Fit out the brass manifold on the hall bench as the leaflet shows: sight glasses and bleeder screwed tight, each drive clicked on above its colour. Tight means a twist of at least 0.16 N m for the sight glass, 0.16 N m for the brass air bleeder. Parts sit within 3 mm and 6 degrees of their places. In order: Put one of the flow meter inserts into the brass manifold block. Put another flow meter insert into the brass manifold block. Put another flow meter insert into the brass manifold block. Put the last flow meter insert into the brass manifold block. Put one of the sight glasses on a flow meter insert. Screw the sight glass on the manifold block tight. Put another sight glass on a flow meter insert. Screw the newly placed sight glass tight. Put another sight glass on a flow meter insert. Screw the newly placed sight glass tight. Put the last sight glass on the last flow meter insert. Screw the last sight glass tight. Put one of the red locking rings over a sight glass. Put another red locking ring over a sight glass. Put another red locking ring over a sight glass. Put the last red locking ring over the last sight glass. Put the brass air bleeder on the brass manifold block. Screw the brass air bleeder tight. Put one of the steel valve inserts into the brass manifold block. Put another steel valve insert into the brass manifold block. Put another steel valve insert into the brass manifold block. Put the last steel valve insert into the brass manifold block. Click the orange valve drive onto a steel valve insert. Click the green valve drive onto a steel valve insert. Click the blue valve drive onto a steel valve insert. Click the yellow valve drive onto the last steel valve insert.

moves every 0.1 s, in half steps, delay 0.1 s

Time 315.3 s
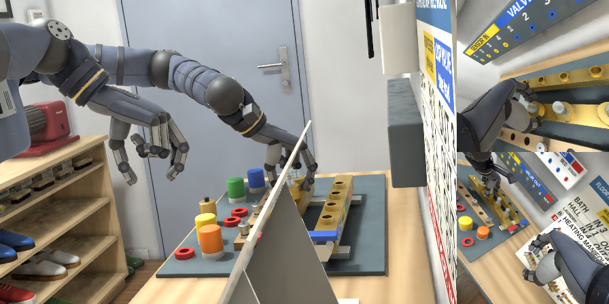C512 R467550447500600501600500509040t515519624i524574625m507574625r490540566l478539559e395501378 L521583519500600499409500458038t515479624i524426625m506426625r490459566l479461560e463523579

L497500500501426502500t500495500i500506500
L496502501502450503500t500495499i499502500m500503499l500500499
Lt501491498i499502499m500502498r500500497l500500497
L500500503501504502500t501493499i499501500m500501499l501500497
L501500502500528500500t501496499i500499500m500499500r500500497
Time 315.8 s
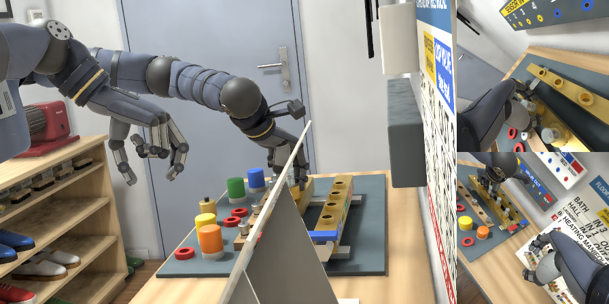C512 R467550447500600501600500509040t515519624i524574625m507574625r490540566l478539559e395501378 L520583519500600500440500420028t515475624i523431625m506431624r490459565l479461558e463525567

L502500503500552500500t501495499i500499500m500501500r500500497l501499498e501488552
L502500503500580500500t500494499i500501500l500500498
L501500504500598500500t499493498m500503499r500500497l500500498
L499500506500606500500t499491498i500502499l500500498e485484596
L500500507500606500500t498490497i500502499m500503499r500499497l500499498
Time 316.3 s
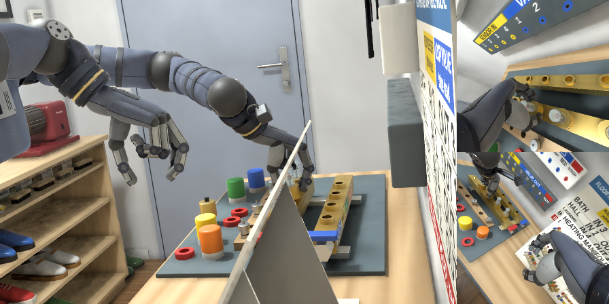C512 R467550447500600501600500509040t515519624i524574625m507574625r490540566l478539559e395501378 L521583519500600500406500466026t518473624i523432625m506432624r490460560l479461555e462523583

L502500506500604500500l500499498e480482576
L502500506497600500500t497489497i500503500m500505499r500499498l500499498e485474556
L505500506497586500500
L506498505499572498500i500503500r499499499l500499499
L506498505500566500500
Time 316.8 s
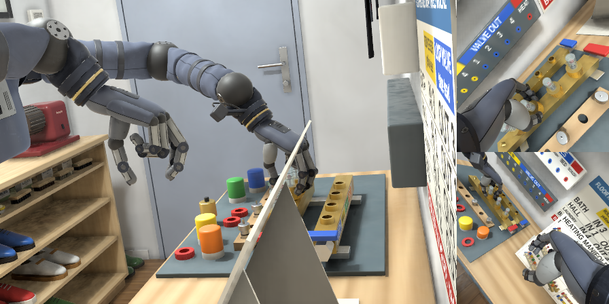C512 R466550447500600501600499509040t515519624i524574625m507574625r490540566l478539559e395501378 L520583519499600501417499555023t519472623i523434624m506433624r490459557l478459552e458518599

L506498505500566500500r500499499
L506500505497566500500t496489498r500499499
L508500504497568500500
L507498502499574498500e506542455
L508498501499582498500t495490497e511544429
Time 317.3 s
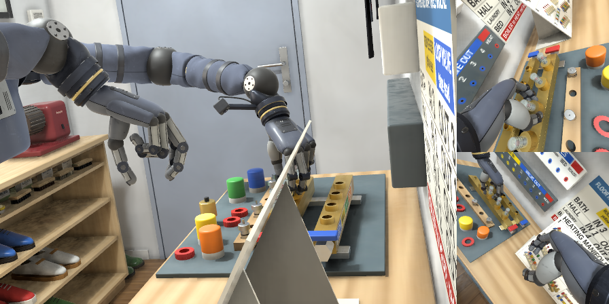C512 R466550447501600501600499509040t515519624i524574625m507574625r490540566l478539559e395501378 L520583519499600501465499594023t519472624i523434625m506433624r490457556l478458551e459522597

L508500501497582500500
L507500500497570500500
L506500498499546498500t496494498i500502499m500504499
L506500498500512500500t499499500i500501500m500501500
L506498498500476500500t500501500i500499500m500499500
